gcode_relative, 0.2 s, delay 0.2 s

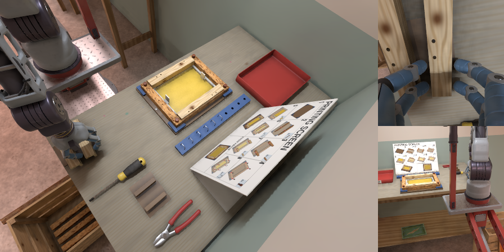R 680 -103 856, 0 0 -100, 12 99 0, 38, tips 18 -27 147, 18 27 146, -18 27 146, -18 -27 146. Base. Camera 1036 -15 1505, -27 35 -90, 65 75 10

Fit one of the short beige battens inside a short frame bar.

G91 G1 X0.0 Y0.0 Z0.0 A0.0 B0.0 C0.0 S29.4
M100 (thumb) 0.0 4.8 -0.1
M100 (index) 0.0 -3.5 0.0
M100 (middle) 0.0 -3.4 0.1
M100 (ring) 0.0 4.4 0.0
